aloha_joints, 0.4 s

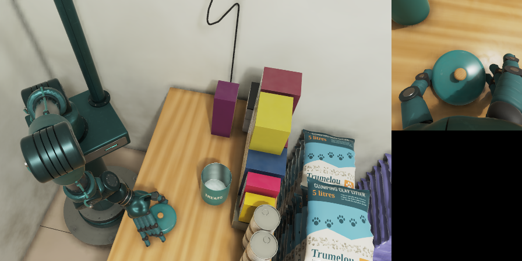R joints 3 53 143 -42 -39 15, 472 161 21, 47 50 -73, 77 -63 7, 107, tips 0 -58 145, 35 89 140, 12 72 145, -12 64 145, -35 97 134. Camera 875 46 1157, -47 30 -83, 53 85 1
[0.050, 0.925, 2.493, -0.725, -0.673, 0.255, 0.85, 0.000, -0.058, 0.145, 0.035, 0.089, 0.140, 0.012, 0.072, 0.145, -0.012, 0.064, 0.145, -0.035, 0.097, 0.134]

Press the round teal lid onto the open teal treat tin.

[0.038, 0.849, 2.509, -0.688, -0.641, 0.325, 0.75, 0.000, -0.029, 0.144, 0.035, 0.089, 0.140, 0.012, 0.078, 0.144, -0.012, 0.023, 0.145, -0.035, 0.096, 0.135]
